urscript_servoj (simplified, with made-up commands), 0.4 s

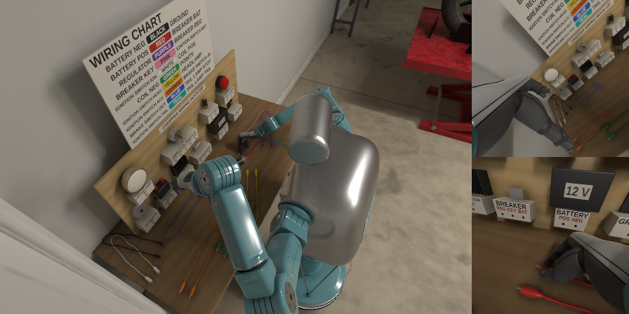R joints 67 65 -83 118 -150 34 -82, 514 -187 814, 8 57 -82, 99 -14 0, 0, tips 18 34 125, 17 56 126, 7 44 64. L joints 33 124 32 107 125 -93 32, 328 341 1283, 0 0 -100, -100 0 0, 96, tips 15 12 123, 21 -106 124, 4 -106 125. Torso joints 230. Base. Camera 13 601 1927, 35 -52 -78, -87 -49 -6
right: servoj([1.1757, 1.1298, -1.4573, 2.0553, -2.6208, 0.6006, -1.4387])
right: rq_move(254)
right: set_thumb([0.018, 0.034, 0.125])
right: set_index([0.017, 0.056, 0.126])
right: set_middle([0.007, 0.044, 0.064])
left: servoj([0.5829, 2.1627, 0.5634, 1.8635, 2.1873, -1.6179, 0.5536])
left: rq_move(0)
left: set_thumb([0.015, 0.012, 0.123])
left: set_index([0.021, -0.106, 0.124])
left: set_middle([0.004, -0.106, 0.125])
set_torso([0.230])
set_base([0.000, 0.000, 0.0000])

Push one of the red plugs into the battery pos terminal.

right: servoj([1.1949, 1.1416, -1.4556, 2.0762, -2.5918, 0.6193, -1.4534])
right: set_thumb([0.017, 0.047, 0.121])
right: set_index([0.019, 0.043, 0.122])
